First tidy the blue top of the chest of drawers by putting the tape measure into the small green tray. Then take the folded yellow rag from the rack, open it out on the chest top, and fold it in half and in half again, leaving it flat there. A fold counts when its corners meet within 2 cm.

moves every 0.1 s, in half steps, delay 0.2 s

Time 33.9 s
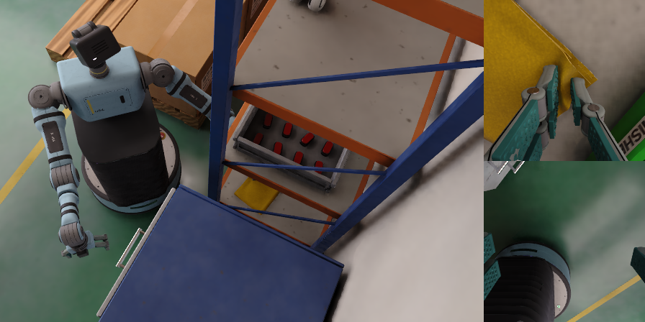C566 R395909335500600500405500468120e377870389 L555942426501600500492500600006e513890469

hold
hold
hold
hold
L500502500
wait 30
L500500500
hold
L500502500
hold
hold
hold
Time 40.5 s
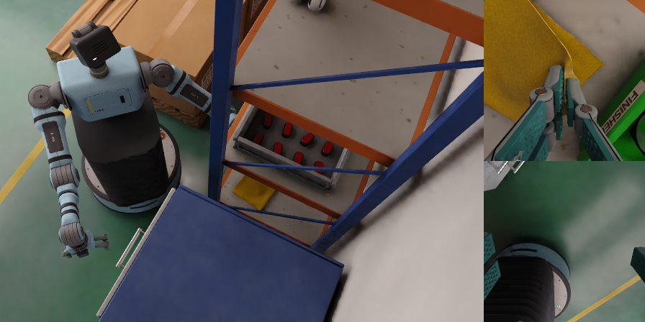C566 R395909335500600500405500468120e377870389 L551930426501600500492500600002e514889471

hold
hold
L485500500498496499500
L470502502496494499500
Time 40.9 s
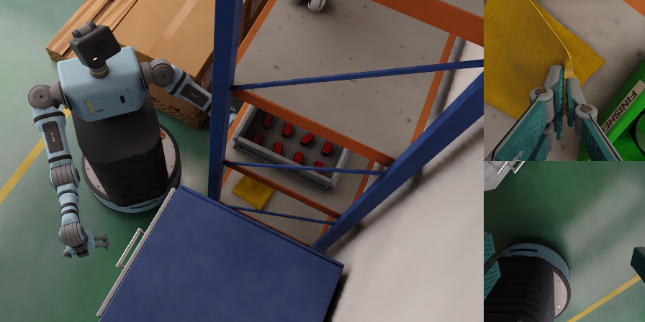C566 R395909335500600500405500468120e377870389 L551930426500600500492500600002e514889471

L449502505494490498500
L433502509492486500500
L420500514493484502500
L410500519493484504500
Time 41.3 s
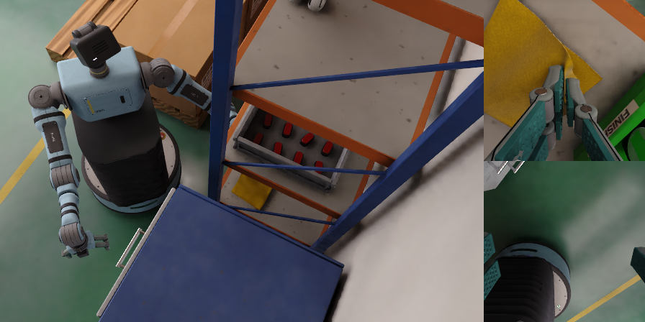C566 R395909335500600500405500468120e377870389 L542930427504600496485504599002e513893479

L404494526494482507500
L403488530495482509500
L402476534497482512500
L410464536498482514500
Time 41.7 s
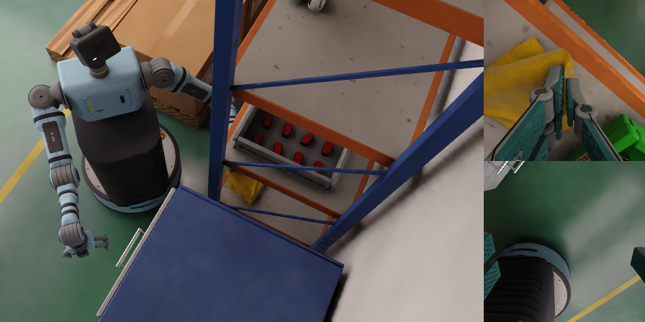C566 R395909335500600500405500468120e377870389 L523929431505599491473510596002e513895492

L418448536500482516500
L426434536502484517500
L437428535502484517500
L449428534504484516500
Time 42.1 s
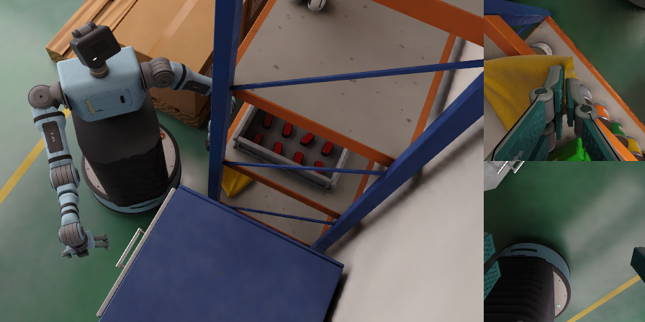C566 R395909335500600500405500468120e377870389 L506919439500599489460510591002e518888498

L458434532505486514500
L465442530506488510500
L475460522504492507500
L483474516503494505500
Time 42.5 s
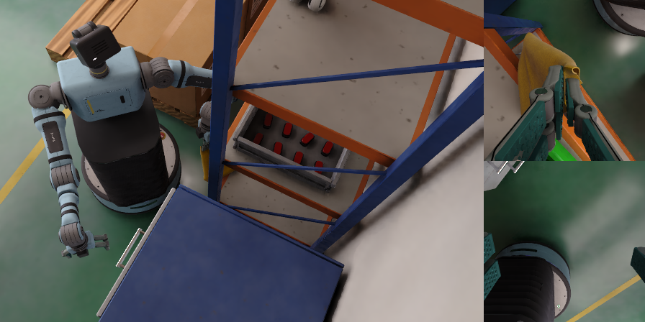C566 R395909335500600500405500468120e377870389 L497905445494599490451506587002e523874500

L492488508
hold
L500498500
hold
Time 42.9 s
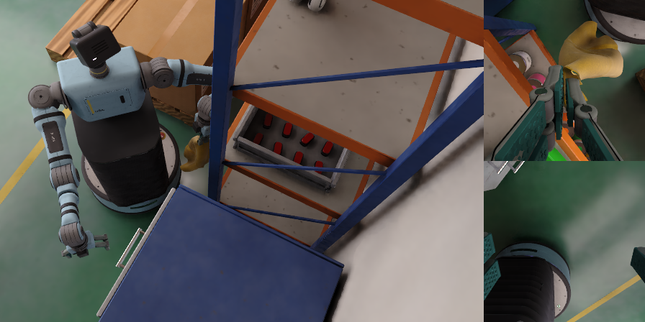C566 R395909335500600500405500468120e377870389 L494902447492599491448504586002e525870501

hold
hold
hold
hold
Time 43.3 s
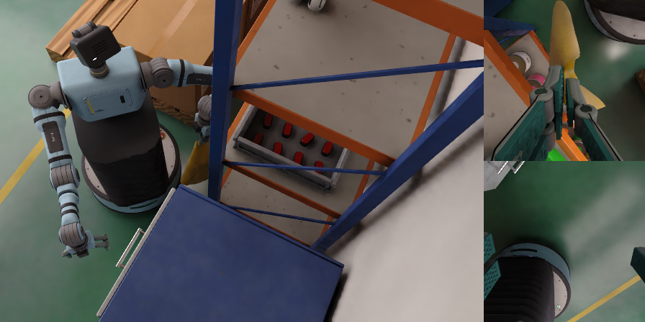C566 R395909335500600500405500468120e377870389 L495901447492599491448504586002e525870500

hold
hold
hold
hold
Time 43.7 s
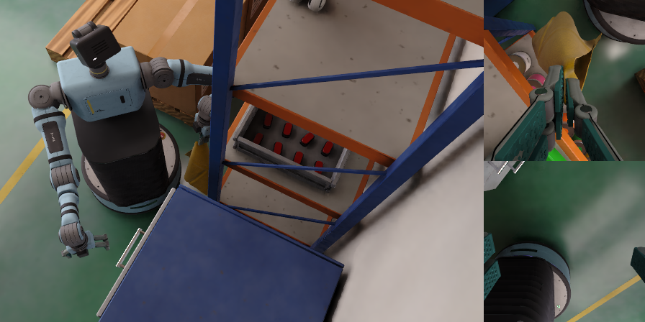C566 R395909335500600500405500468120e377870389 L495901447492599491448504586002e525870500

hold
hold
hold
hold
